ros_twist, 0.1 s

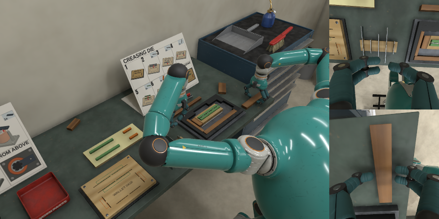R 418 -250 10, 0 0 -100, -99 -11 0, 41, tips 0 -30 129, 12 29 131, -12 29 131. L 394 294 168, 0 0 -100, 13 -99 0, 15, tips 0 17 130, 12 -15 131, -12 -16 131. Base. Camera -221 784 921, 62 -43 -66, -58 -82 -1

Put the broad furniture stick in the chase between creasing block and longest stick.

right_twist: {linear: {x: 0.000, y: 0.000, z: 0.000}, angular: {x: 0.00, y: 0.00, z: 0.00}}
right_gripper: {position: 0.039}
right_thumb: {thumb_x: 0.000, thumb_y: 0.019, thumb_z: 0.000}
right_index: {index_x: 0.000, index_y: -0.021, index_z: 0.000}
right_middle: {middle_x: 0.000, middle_y: -0.021, middle_z: 0.000}
left_twist: {linear: {x: 0.000, y: 0.000, z: 0.000}, angular: {x: 0.00, y: 0.00, z: 0.00}}
left_gripper: {position: 0.015}
left_thumb: {thumb_x: 0.000, thumb_y: 0.000, thumb_z: 0.000}
left_index: {index_x: 0.000, index_y: 0.000, index_z: 0.000}
left_middle: {middle_x: 0.000, middle_y: 0.000, middle_z: 0.000}
cmd_vel: {linear: {x: 0.000, y: 0.000}, angular: {z: 0.00}}
